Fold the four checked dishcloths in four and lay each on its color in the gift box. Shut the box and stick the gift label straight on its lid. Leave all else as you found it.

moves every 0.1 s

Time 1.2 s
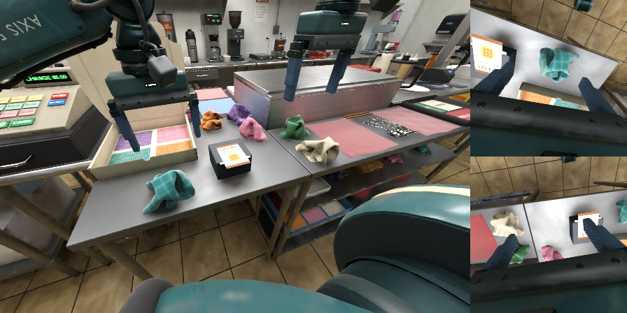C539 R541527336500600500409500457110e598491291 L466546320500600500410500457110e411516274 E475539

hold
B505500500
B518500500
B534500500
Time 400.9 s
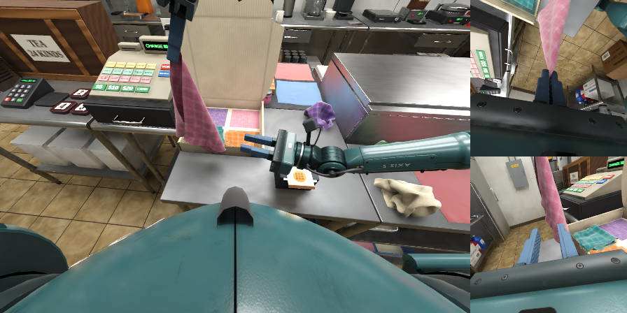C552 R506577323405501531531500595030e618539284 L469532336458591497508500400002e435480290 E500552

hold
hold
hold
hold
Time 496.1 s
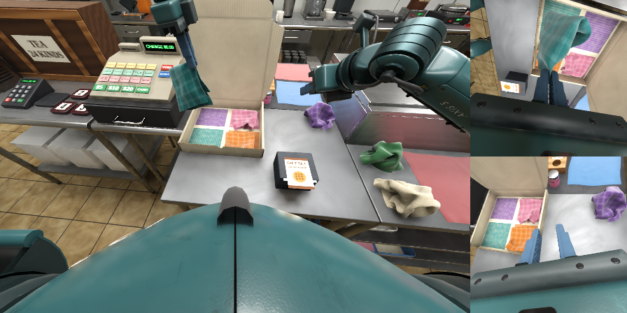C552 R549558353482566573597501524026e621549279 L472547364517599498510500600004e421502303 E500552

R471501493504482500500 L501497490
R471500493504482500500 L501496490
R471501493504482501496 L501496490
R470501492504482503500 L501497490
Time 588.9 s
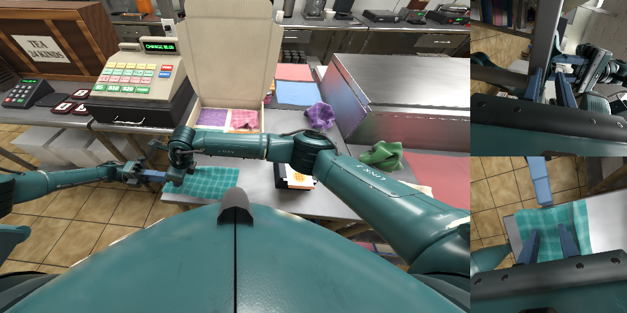C552 R449622320467594504510500599032e542569306 L439624322599500490500400501024e384566279 E500552

R491503501500500502500
R492503501500500502500
R492503501
R491503500501500502500
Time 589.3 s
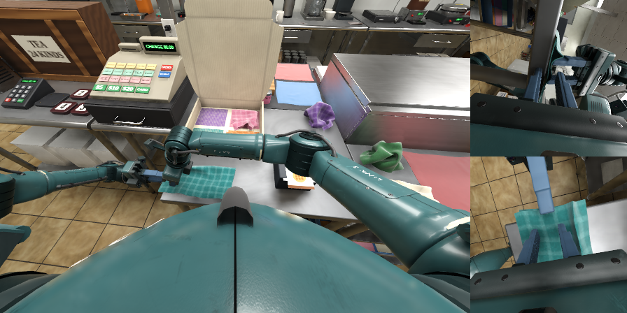C552 R446622320464593504510500600032e540569305 L439624322599500490500400501024e384566279 E500552

R490503500
R492503500500501501500
R495503500
hold
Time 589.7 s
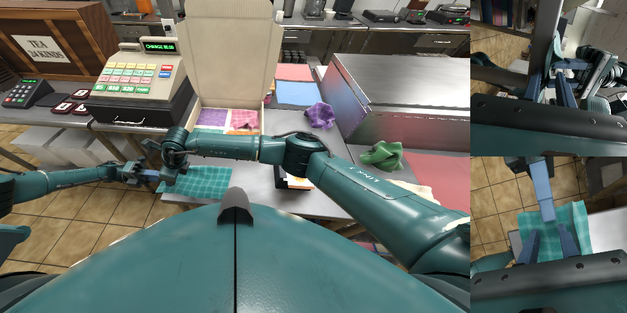C552 R443622320462593504511500599032e537569305 L439624322599500490500400501024e384566279 E500552

R499503500
hold
L500501500500500500476
hold
L500502500
hold
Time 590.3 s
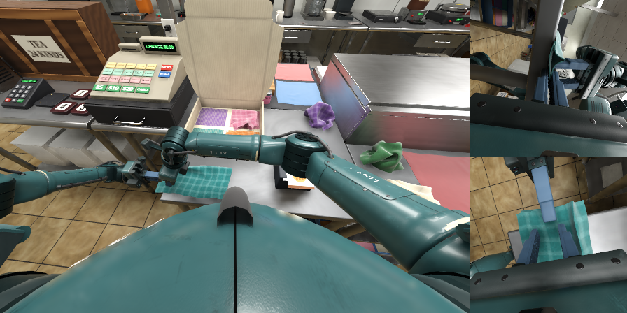C552 R443622320462593504511500599032e537569304 L439624322599500490501400501003e384567279 E500552

hold
hold
hold
R503495501500500501503
R507487501500500502500
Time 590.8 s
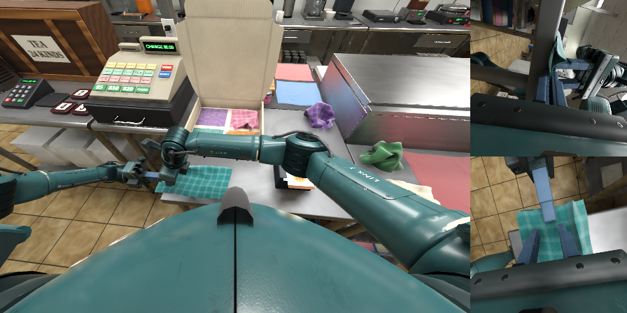C552 R444622320462592504510500599032e538569305 L439624322599500490500400501003e384567279 E500552

R509482501501500503500
R511482502
R517482504500503502500 L500499500500500501500
R523483504500507502500 L500498500500500502500e498492502
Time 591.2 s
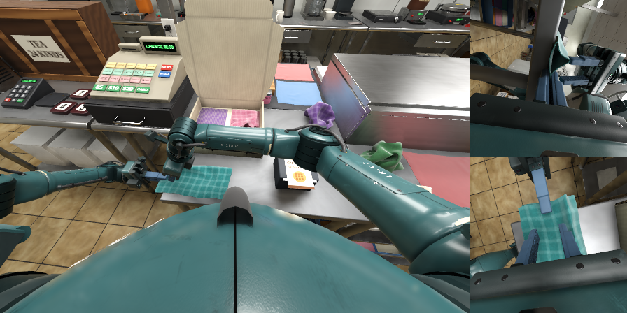C552 R449614321459591506512499599035e546567307 L439624322599501490501400501003e384566279 E500552

R527484504500508501500 L500496500500500503500e496490500
R527483504500508500500 L500496501501500504500
R527483505500508500500 L499496500501500504500
R528484505500508501500 L499496500500500503500
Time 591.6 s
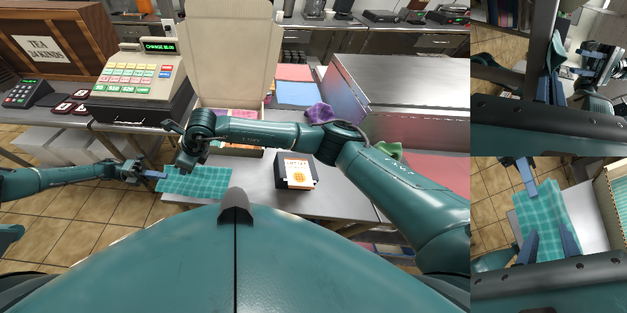C552 R461606323459590511525499597035e558565309 L439622322599506490506400500002e382563278 E500552

R528484505500508501500 L500496500500500503500
R527483505500508501500 L500496501500500503500
R527484505500508501500 L500496501501500504500
R528484506500508501500 L500496500501500504500
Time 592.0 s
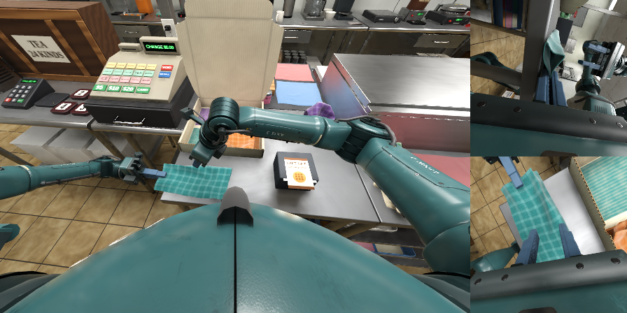C552 R473599325459589517536499593035e570562308 L439621322599511490511401499002e380559277 E500552

R528485506500508500500 L500495500500500503500
R528485505500508500500 L500495500500500503500
R527485505500508501500 L500496500500500503500
R528485505500509501495 L501496500500500504500
